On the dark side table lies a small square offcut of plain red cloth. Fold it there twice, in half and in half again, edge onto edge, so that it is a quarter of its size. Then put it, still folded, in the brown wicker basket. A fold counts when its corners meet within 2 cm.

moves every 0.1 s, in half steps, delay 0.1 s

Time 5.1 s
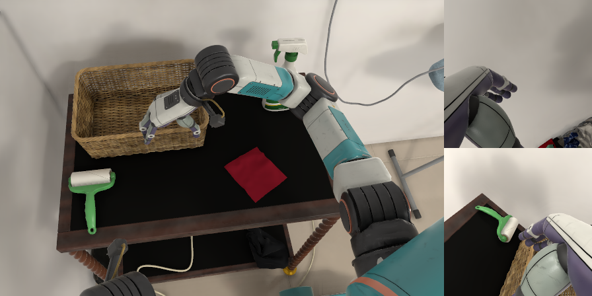C560 R478685362500600500401500486093t515490622i521603619m504605623r487605619l472601598e563685391 L449669263500600500599500514093t515510622i521397619m504395623r487394619l472398598e508647195

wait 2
Re502498499 Le502498499
Re505496498 L500502500e502494499
R502502499e508492499 Le503492497
R502502499e512490497 Le505490496
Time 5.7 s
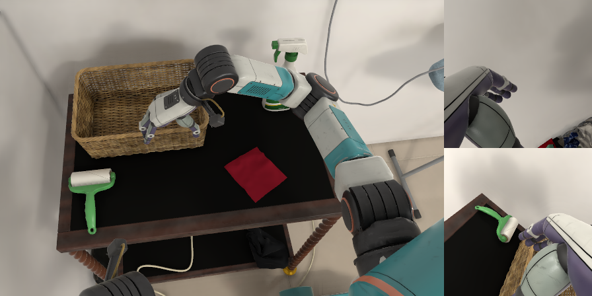C560 R478685362500600500401500486093t515490622i521603619m504605623r487605619l472601598e563684391 L449669263500600500599500514093t515510622i521397619m504395623r487394619l472398598e508646195

Re511488495 Le505486498
Re513484494 Le507482497
Re515484494 L502502499e507484497
Re515482494 Le507482497
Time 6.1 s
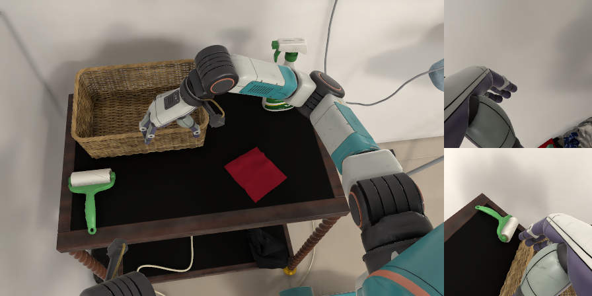C560 R478685362500600500401500486093t515490622i521603619m504605623r487605619l472601598e566682390 L449669263500600500599500514093t515510622i521397619m504395623r487394619l472398598e509643194

Re515482495 Le507480497
Re515482494 Le505482498
Re515480494 Le505482498
Re515480494 L502498499e507480497
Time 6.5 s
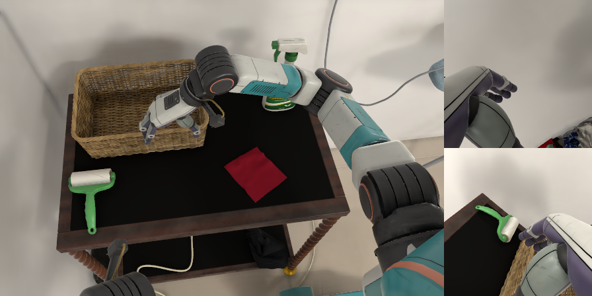C560 R478685362500600500401500486093t515490622i521603619m504605623r487605619l472601598e569677389 L449670263500600500599500514093t515510622i521397619m504395623r487394619l472398598e510639194

Re515480494 Le506480499
Re513480494 Le506480499
R502498499e510484493 Le504484500
Re508488494 L500498500e504488500
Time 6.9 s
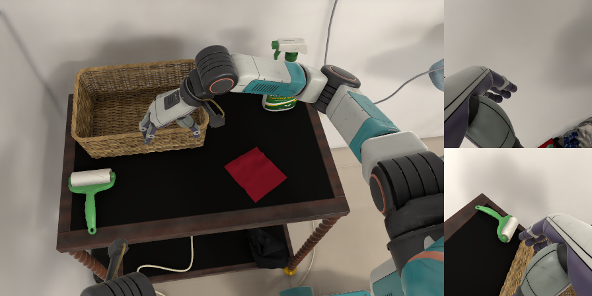C560 R478685362500600500401500486093t515490622i521603619m504605623r487605619l472601598e572673388 L449669263500600500599500514093t515510622i521397619m504395623r487394619l472398598e512634193

R500498500e505488498 Le502490499
Re504492498 L500496500e502492499
R500496500
R502496499
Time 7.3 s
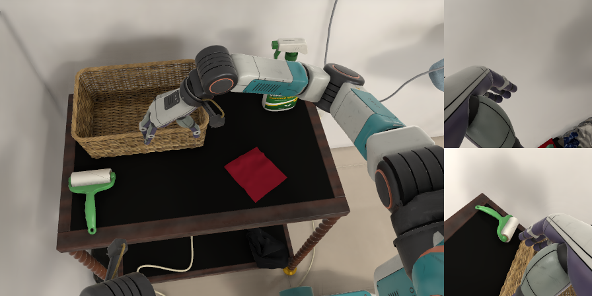C560 R478685362500600500401500486093t515490622i521603619m504605623r487605619l472601598e574670387 L449669263500600500599500514093t515510622i521397619m504395623r487394619l472398598e513632193

R502498499
hold
L502498499
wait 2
Ri501500500r500493502l500499501
Ri502500500m501500500r500469502l501484506
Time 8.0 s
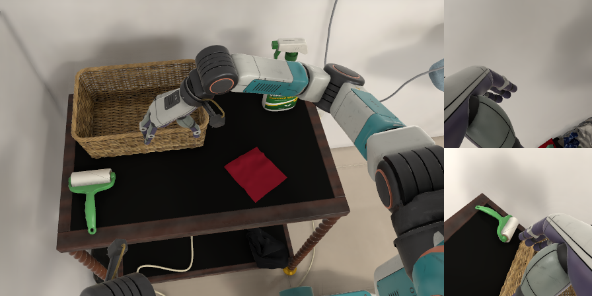C560 R478685362500600500401500486093t515490622i521603619m504605623r487605619l472601598e574670387 L449669263500600500599500514093t515510622i521397619m504395623r487394619l472398598e513632193

Rm502500500r502440484l505455503
Rm502500500r503438461l508440484
Ri501500500r501460458l508453470
Rr501488478l505477474
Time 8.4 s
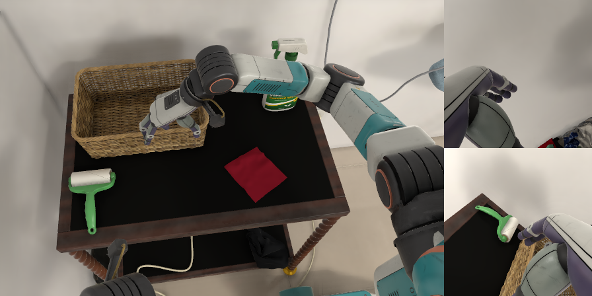C560 R478685362500600500401500486093t515490622i523603619m506605623r489545606l476557601e574670387 L449669263500600500599500514093t515510622i521397619m504395623r487394619l472398598e513632193

Rr501498492l503492484
Rr501499496l502498496
R511502500500496500500t500504500i500497501m500497500l502499495
R527510501500490500500t500507500i500494502m500493500
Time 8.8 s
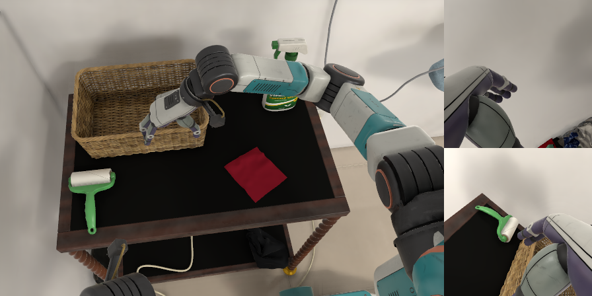C560 R478685362500600500401500486093t515490622i524603619m506605623r491532581l480533575e574670387 L449669263500600500599500514093t515510622i521397619m504395623r487394619l472398598e513632193

R548520501500484500500t500510500i500492503m500490500
R565530500500476500500t500510500i500492502m500489500
R579536500500472500500t500511500i500491502m500489500
R585538500500470500500t500511500i500490501m500489500
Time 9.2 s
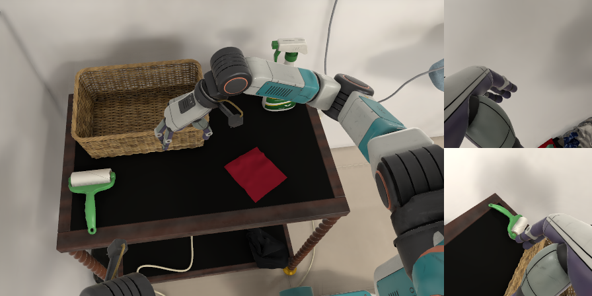C560 R488689362500600500403500474080t515500622i524595622m506595623r491531578l481533571e583677383 L449669263500600500599500514093t515510622i521397619m504395623r487394619l472398598e513632193

R585540500499468498500t500509500i500491501m500495500
R581544501499468498500m500495500
R577546501499472498500t500499500i500497500
R570548500499482498500t500499500
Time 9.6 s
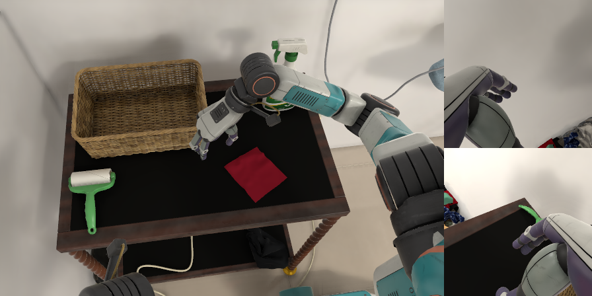C560 R506698363499600500412499452058t515512622i524584623m506585623r491531578l481533571e599685376 L448669263500600500599500514093t515510622i521397619m504395623r487394619l472398598e512632193

R567548499500488500500t500501500
R564550500500490500500t500505499i500498500m500496499r500500499l501500499
R558552503501490497500t500501500i500500499m500499500r500501500l501500500
R555552502501490497500i500501500m500501500
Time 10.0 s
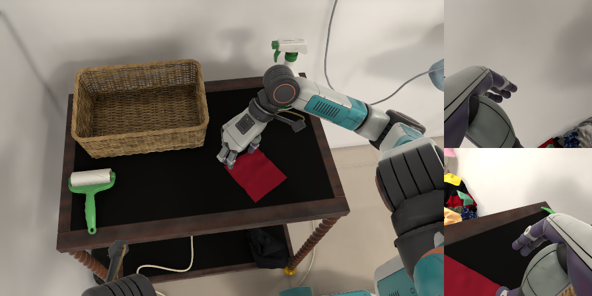C560 R521709362499600500419499442054t515513622i524582623m506582623r491531578l481532571e614689367 L449669262500600500599500514093t515510622i521397619m504395623r487394619l472398598e513632193

R548546501500492500500i500501500
R538534501500494500500
R522520499500496500500r500499500
R505508498
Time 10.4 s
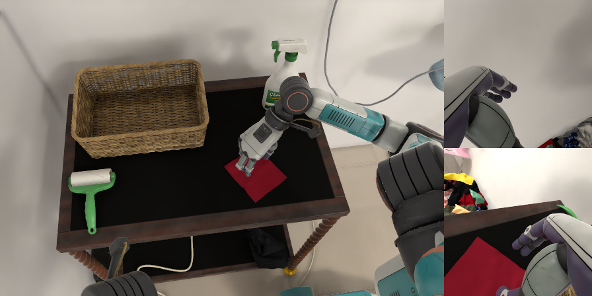C560 R532719363500600500422500437055t515512622i524583623m506583623r491532578l482532571e624689359 L449669263500600500599500514093t515510622i521397619m504395623r487394619l472398598e513632194

hold
hold
R500500500
R501508502500498500500
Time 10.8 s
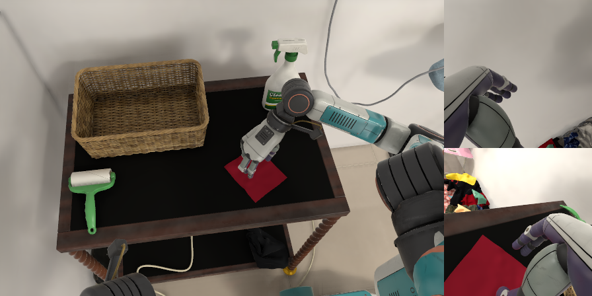C560 R532721363500600500423500437056t515512622i524583623m506583623r492531579l482532571e625689359 L449669262500600500599500514093t515510622i521397619m504395623r487394619l472398598e513632193

R500524504
R499534507
R497536508
R499532507
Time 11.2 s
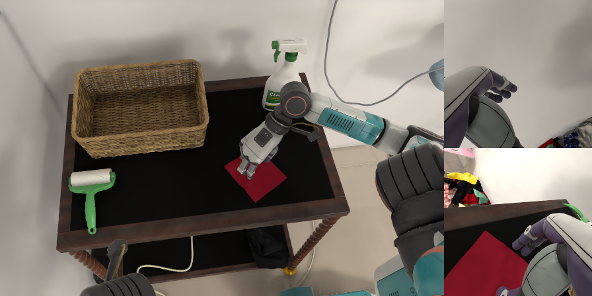C560 R532725364500600500423500436056t515512622i524583623m506583623r492531579l482532571e624690358 L449669262500600500599500514093t515510622i521397619m504395623r487394619l472398598e513632193

R500526504
R501522502500498500500
R502520499
R502514499
